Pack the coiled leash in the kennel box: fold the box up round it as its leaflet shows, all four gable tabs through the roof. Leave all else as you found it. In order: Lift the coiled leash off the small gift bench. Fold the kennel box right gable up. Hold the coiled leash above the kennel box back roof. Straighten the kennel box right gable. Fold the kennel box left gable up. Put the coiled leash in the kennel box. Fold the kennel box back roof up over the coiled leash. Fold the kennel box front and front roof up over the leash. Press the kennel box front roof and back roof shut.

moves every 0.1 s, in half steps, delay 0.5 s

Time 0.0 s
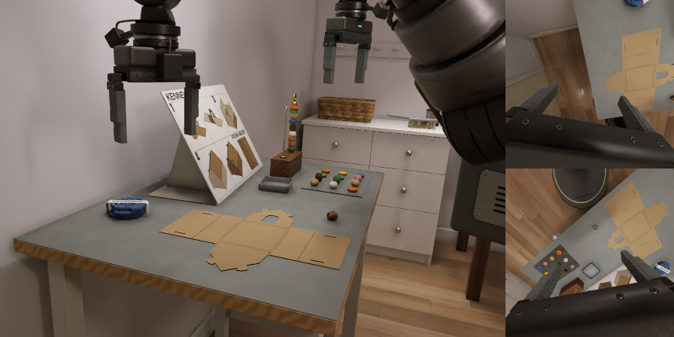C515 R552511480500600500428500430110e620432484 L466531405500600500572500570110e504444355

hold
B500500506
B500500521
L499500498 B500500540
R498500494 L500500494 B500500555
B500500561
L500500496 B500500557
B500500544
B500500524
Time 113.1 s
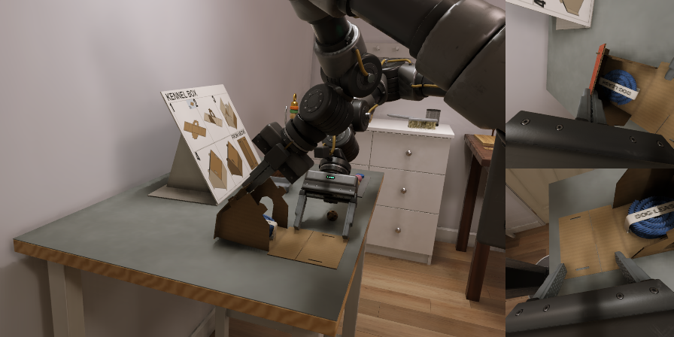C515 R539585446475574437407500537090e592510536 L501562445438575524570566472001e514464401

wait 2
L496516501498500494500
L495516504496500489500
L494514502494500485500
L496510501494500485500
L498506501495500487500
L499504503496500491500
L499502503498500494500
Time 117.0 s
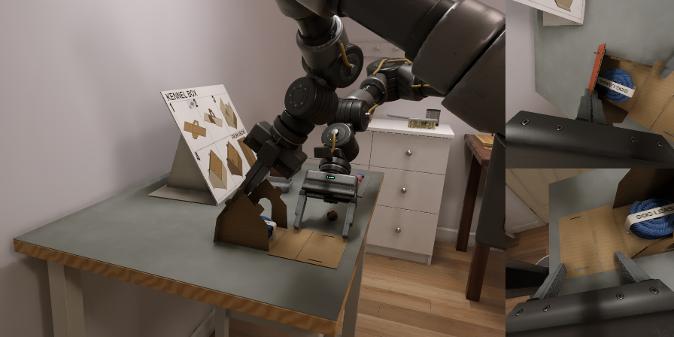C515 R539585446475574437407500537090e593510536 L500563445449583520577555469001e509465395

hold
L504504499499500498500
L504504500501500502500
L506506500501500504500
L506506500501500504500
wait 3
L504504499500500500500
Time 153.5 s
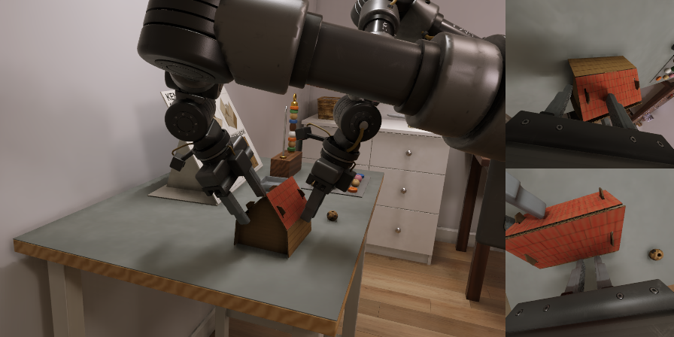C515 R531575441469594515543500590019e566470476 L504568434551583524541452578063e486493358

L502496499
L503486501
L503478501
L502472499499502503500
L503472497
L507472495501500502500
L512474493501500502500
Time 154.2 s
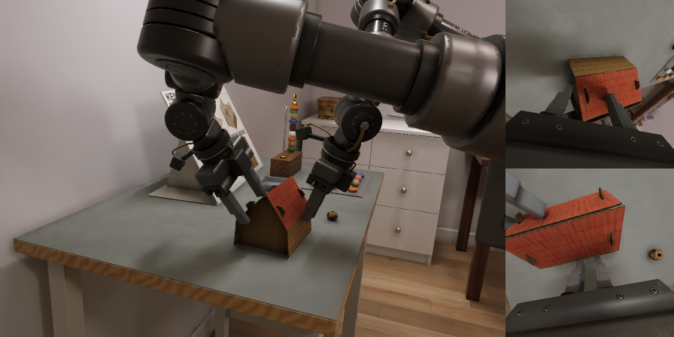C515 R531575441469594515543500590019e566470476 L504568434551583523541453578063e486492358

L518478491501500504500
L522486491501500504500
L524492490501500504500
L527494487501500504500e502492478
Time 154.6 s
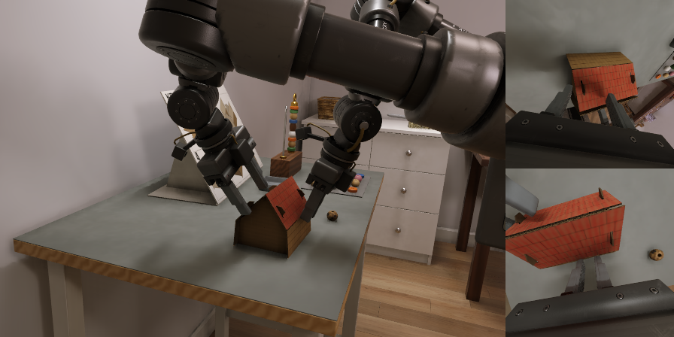C515 R531575441469594515543500590019e566470476 L505563434550584522543454578063e487489358

L529498486501500504500
L526504485501498504500
L520512490
L512518493503500501500
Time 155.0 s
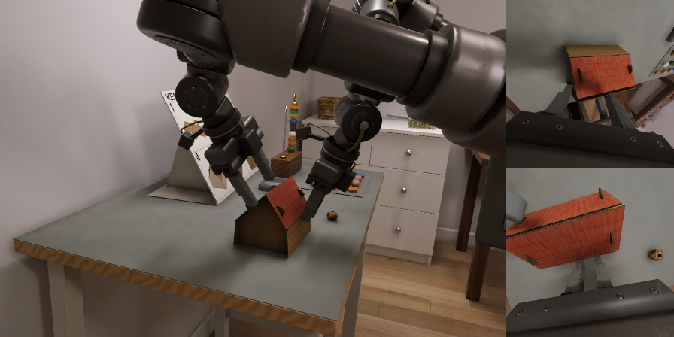C515 R531575441469594515543500590019e566470476 L508559432548585523543455578063e487487354

L506520498
L502522499500500500500
hold
hold
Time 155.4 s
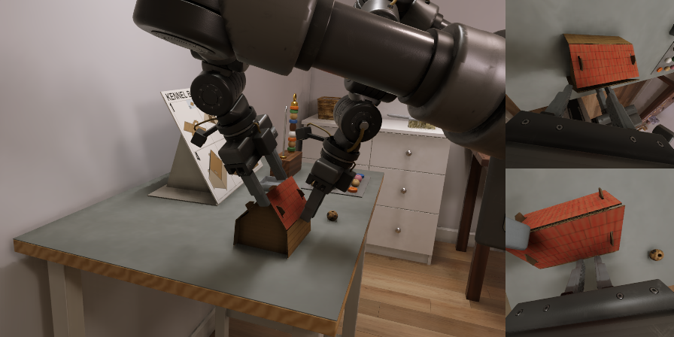C515 R531575441468594515543500590019e566470476 L514558430546586524544455578063e488486350

L498500501
hold
hold
hold
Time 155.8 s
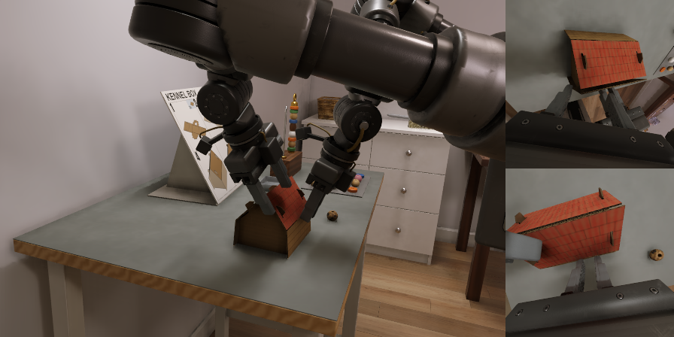C515 R531575441469594515543500590019e566470476 L515562429545586525544455577063e487489349

hold
L501502502
L499502503
hold
L496502501
hold
L496504501
hold
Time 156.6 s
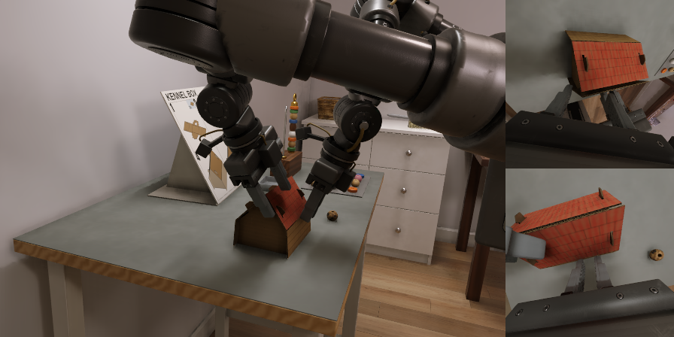C515 R531575441468594515543500590019e566470476 L515563429545586524544455577063e487489349

L498504501
L498502501
L496502500
L496502501
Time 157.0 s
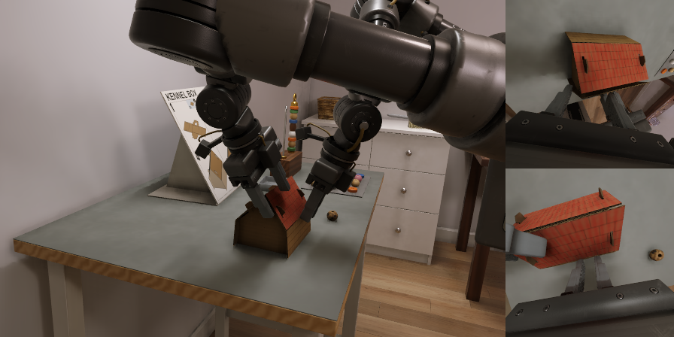C515 R531575441468594515543500590019e566470476 L515563429545586524544455577063e487489350

L496504501
L496504501
hold
L496502501
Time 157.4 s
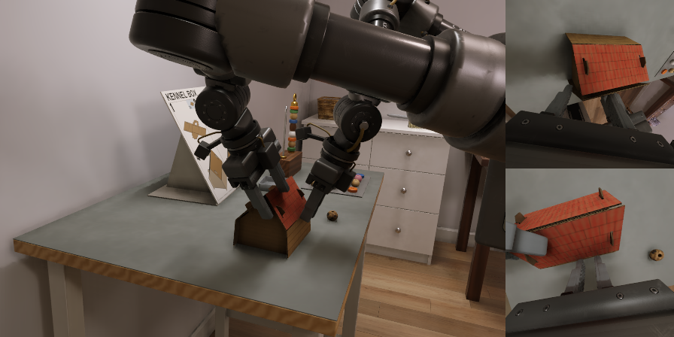C515 R531575441468594515543500590019e566470476 L515564429545586524544455577063e487490350

hold
L496504501
hold
R500500500500500500500 L500500500
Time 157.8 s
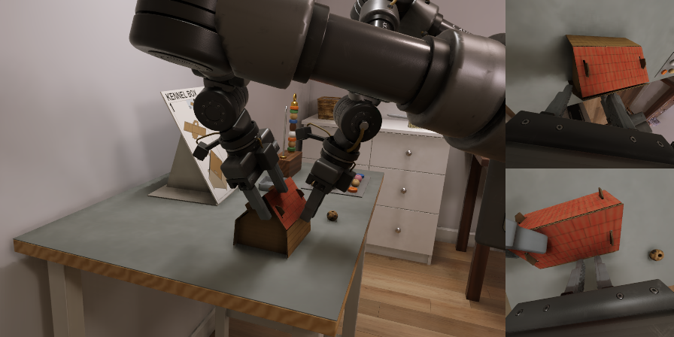C515 R531575441468594515543500590019e566470476 L514564430545586524544455577063e487490350

hold
hold
hold
hold
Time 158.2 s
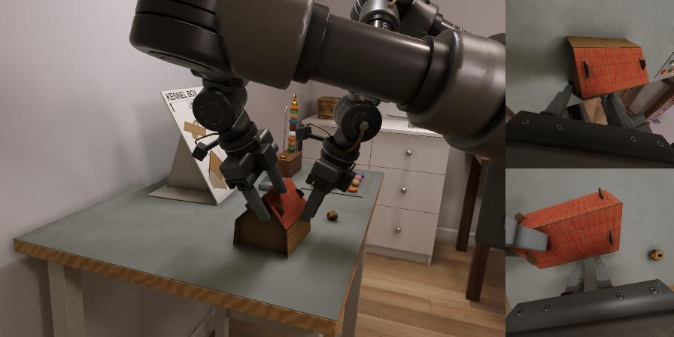C515 R531575441468594515543500590019e566470476 L514564430545586524544455577063e487490351

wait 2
L501502502
R504500499
R506500498
R506498498 L500502500
R504498499 L500504500
R506498498
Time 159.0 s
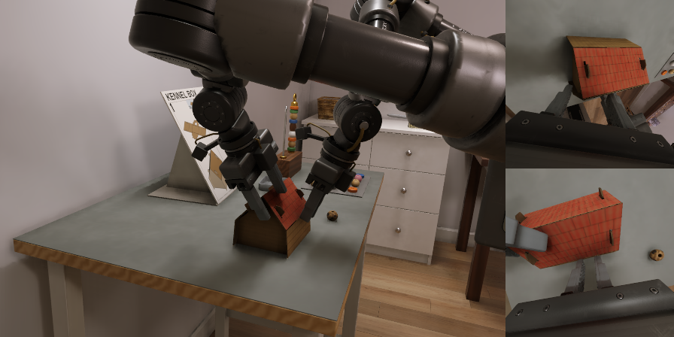C515 R531575441468594515543500590019e566470476 L514564430545586524544455577063e487490351

R507498495
R509496494 L500502500
R510494494
R513492495 L500502500
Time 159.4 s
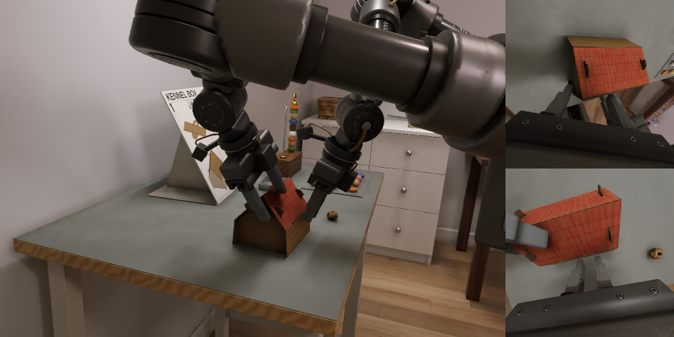C515 R532574441468594515543500590019e566470475 L514565430545586524544455577063e486490351

R513490495
R513490495
hold
R504498499
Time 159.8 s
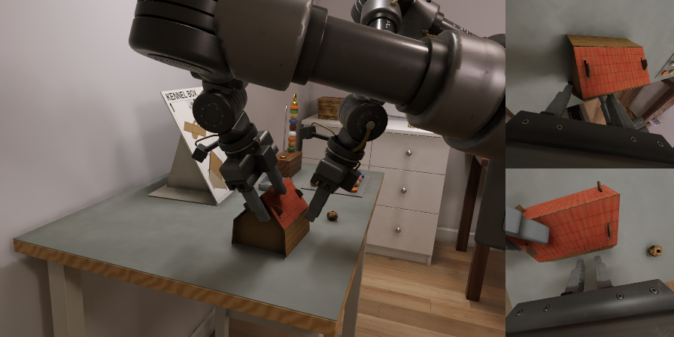C515 R533574440468594515544500590019e566469475 L514565430545586524544455577063e486491351

hold
hold
hold
L500502500
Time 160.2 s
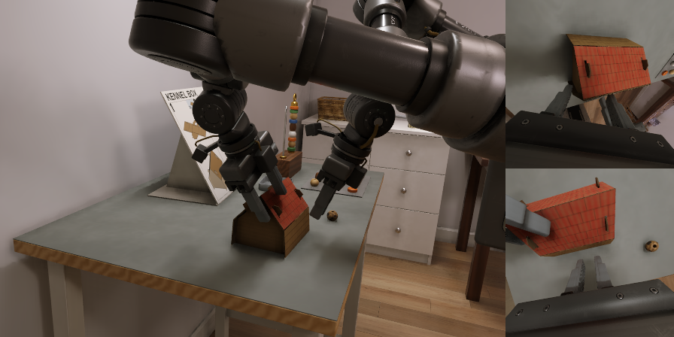C515 R536572439468594515544500590019e567467474 L514565430545586524544455577063e486491351

L500504500
hold
L500504500
L500504500
hold
L500502500
L500502500
L500504500
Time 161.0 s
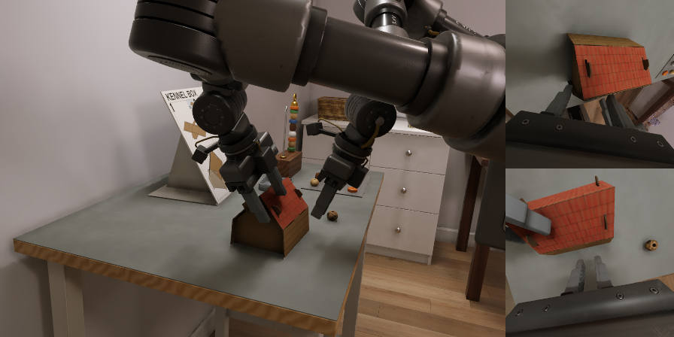C515 R536572439468594515543500590019e567467474 L514566430545586524544455577063e486491351

L500504500
L500504500
hold
L500502500
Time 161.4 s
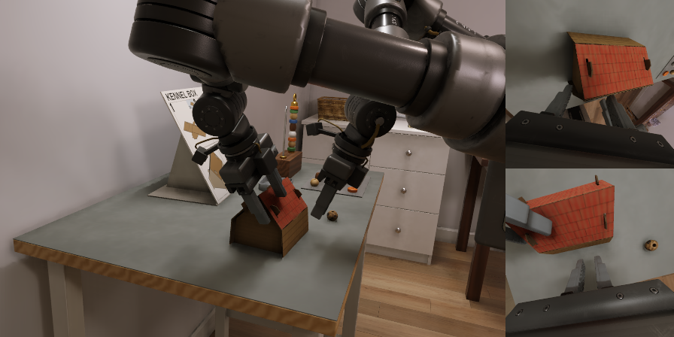C515 R536572439468594515543500590019e567467474 L514566430545586524544455577063e486491351

L500502500
hold
L503502501
hold
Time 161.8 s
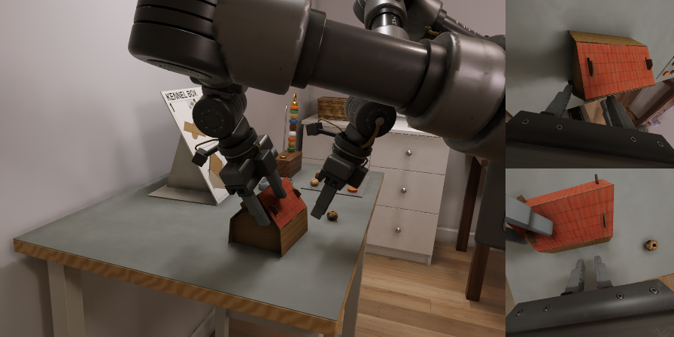C515 R536572439468594515543500590019e567467474 L514567430545586524544455577063e486492351

hold
L500500500
hold
hold
L500492500
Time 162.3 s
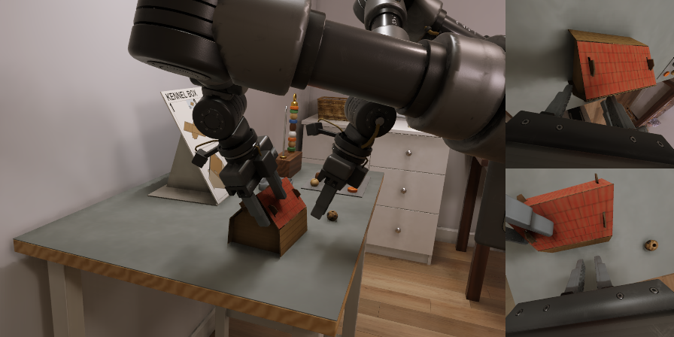C515 R536572439468594515543500590019e567467474 L514567430545586524544455577063e486492351

L500486500
L498480501
L498478501
L495474504
L490474506
L484478508
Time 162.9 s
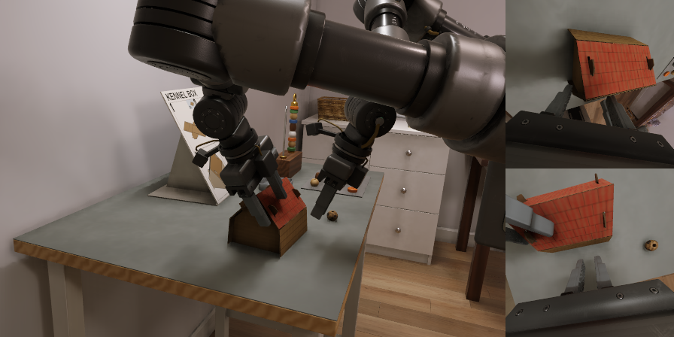C515 R536572439468594515543500590019e567467474 L514567430545586524544455577063e486492351

L482484509
L480494510
L478500511
L483506507
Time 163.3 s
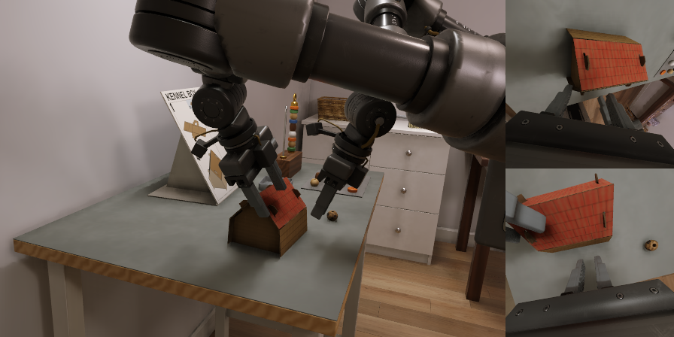C515 R536572439468594515543500590019e567467474 L513562430545586524544455577063e487489351

L491510504
hold
L500504500
hold
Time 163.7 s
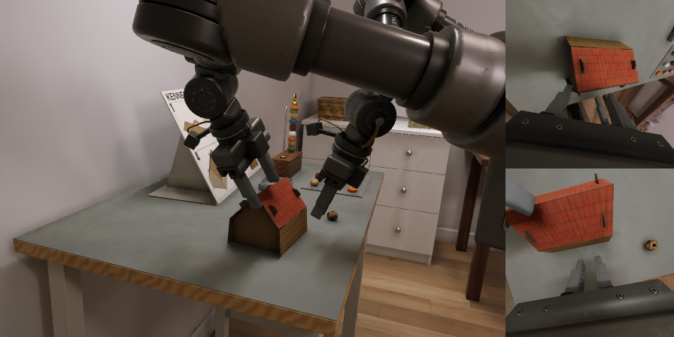C515 R536572439468594515544500590019e567467474 L509560432545586524544455577063e487488352

hold
hold
L502502499
hold
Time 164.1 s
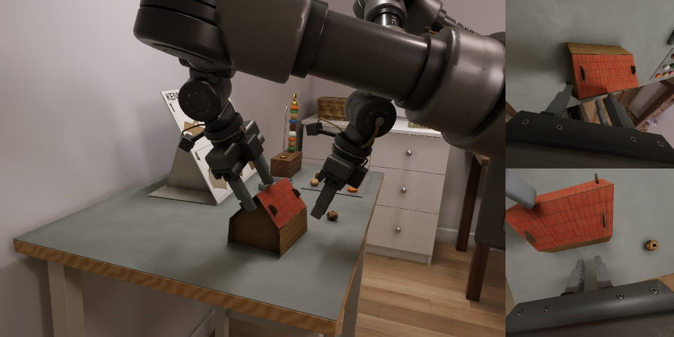C515 R536572439468594515543500590019e567467474 L507561433545586524544455577063e487488354

L502504499
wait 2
L500502500
hold
L502504499
hold
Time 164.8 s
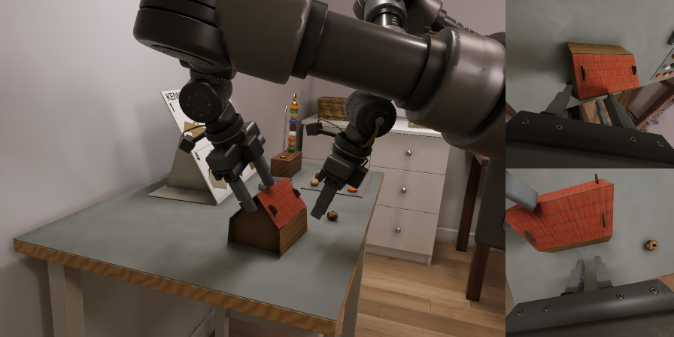C515 R536572439468594515543500590019e567467474 L508562433545586524544455577063e487489353

L500502500
L500504500
hold
L500506500
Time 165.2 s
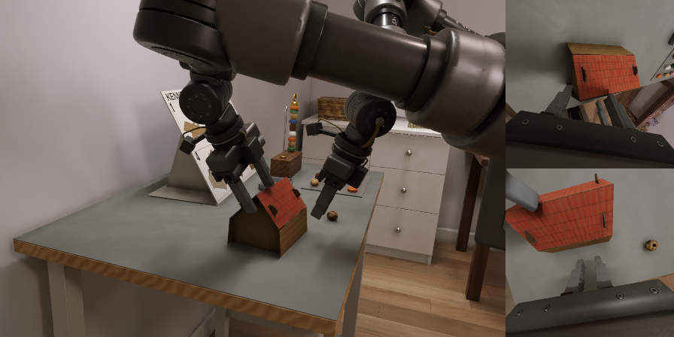C515 R536572439468594515543500590019e567467474 L508562432545586524544455577063e487489353

L500508500
L500500500500500500500
hold
hold
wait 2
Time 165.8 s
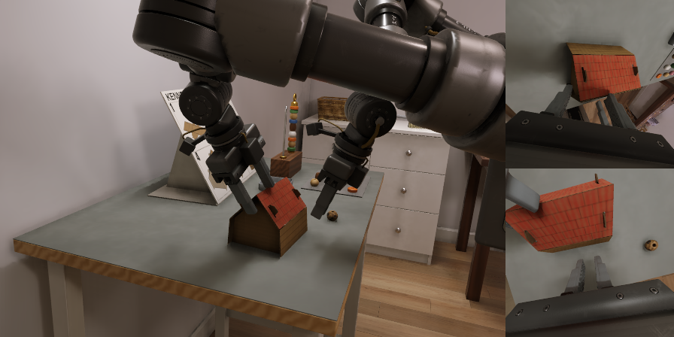C515 R536572439468594515543500590019e567467474 L508563432545586525544454577063e487490353

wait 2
L500502500
L500504500
L502504499
L502506499
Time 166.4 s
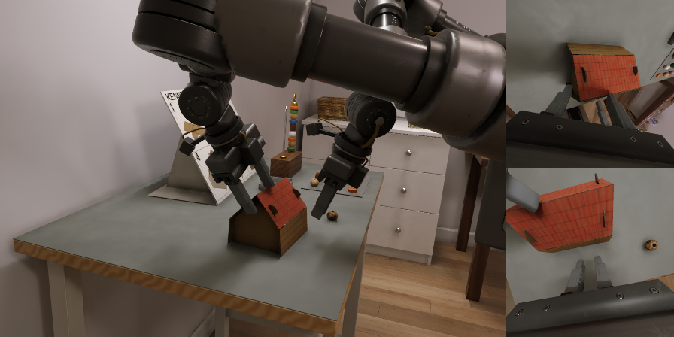C515 R536572439468594515543500590019e567467474 L508563432545586525544454577063e487490353

L502506499498500501500
L504508499
hold
L504508499
L504506499
hold
L504508499
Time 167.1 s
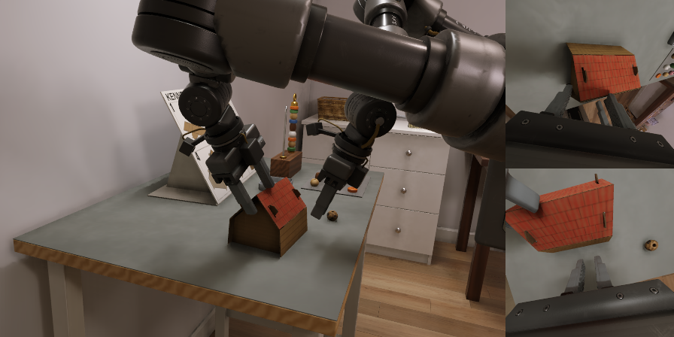C515 R536572439468594515544500590019e567467474 L508563432545585525544454577063e487490353

L504508499
hold
hold
L503508497
hold
L506510498
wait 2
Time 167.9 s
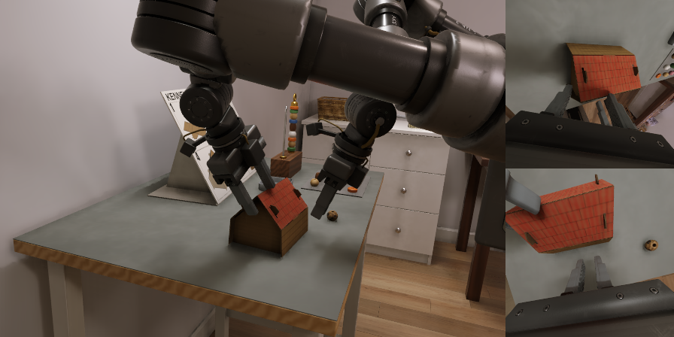C515 R536572439468594515543500590019e567467474 L508563432545585526544454577063e486490352

L503512497
L505512496
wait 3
R505484507499500498511 L504504499496502501503
R512470515499500498523 L502494499496502501506
R519458521499500496500 L500482500
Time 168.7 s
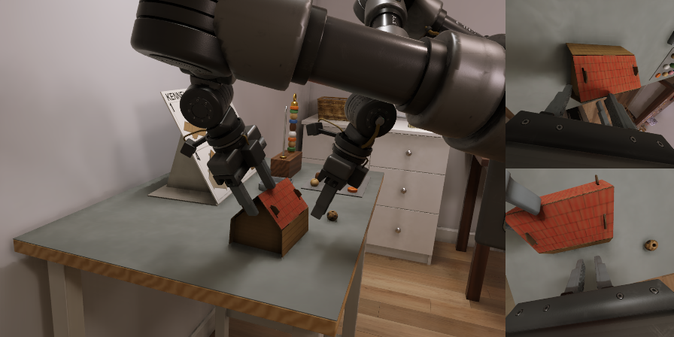C515 R536572439468594515544500590019e567467474 L508563432545585526544453577063e486491352

R523458525499500496520 L498472501498500501508
R524456527497500497500 L496468500
R524458529496500495514 L494468496498500501509
R525456537493500494500 L491468495
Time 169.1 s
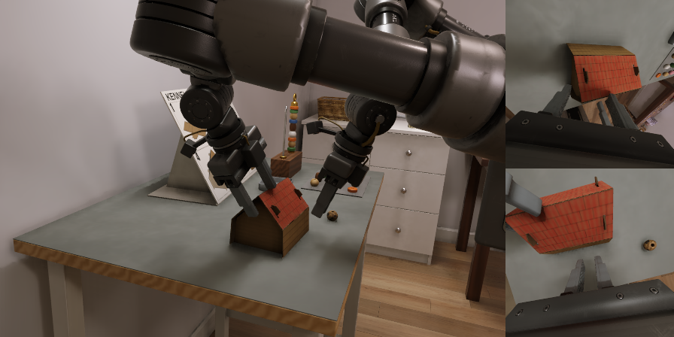C515 R537569440469594515543500590034e569465476 L509563432546585525544454577069e486491352

R524458544493500494515 L491466493500500500509
R523460553491500495500 L489466489
R520464557491498495515e556480577 L488466485500500500503
R517466560491498493500 L485468484500500504500
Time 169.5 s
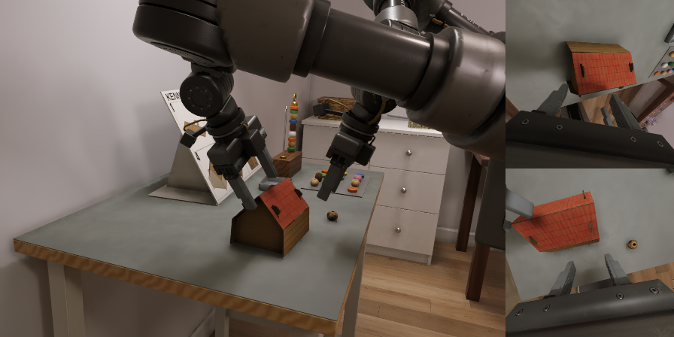C515 R541562444471595513543501590061e573460481 L508558432545586525544454577084e487488352

R513468561491500493505 L485468484498500507504
R512470562491500495500 L485470484498500507500e510470487
R512472562492500497503 L484474482500500506503e511472485
R511478560492500497500 L482476481500498506500
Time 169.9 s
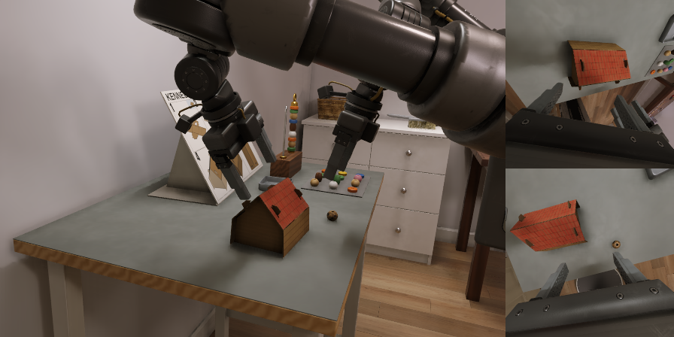C515 R545554453474596509543504590090e581455494 L506552430545586525544454577098e488484350

R508482557492500497503 L483478479498498507500
R505484556492498497500 L482478481498498507500
R502486555493498498500 L483482483500500506505
R501488551495500498500 L482484481500500506500
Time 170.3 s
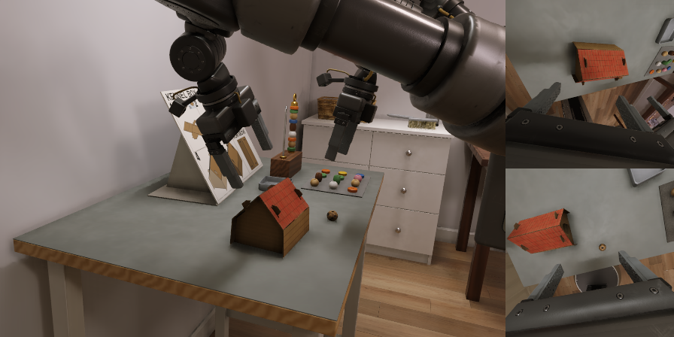C515 R548547467478598502543508590105e596453512 L502545427541588524546457577105e490478347

R500490543495500498500 L484486482
R498494527 L489490487500500504500
R500498511
L500500500
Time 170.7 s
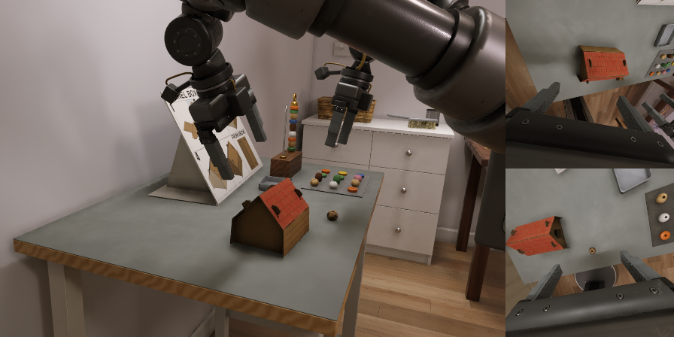C515 R549544477480598497542512590108e603455520 L499541423537589525547459578110e492475345

hold
hold
hold
hold
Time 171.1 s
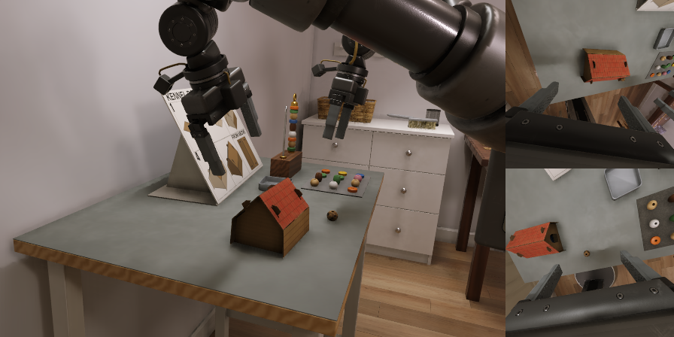C515 R549542484481598494542514590108e610457527 L497539420534591525548460578110e493473342

hold
hold
hold
hold
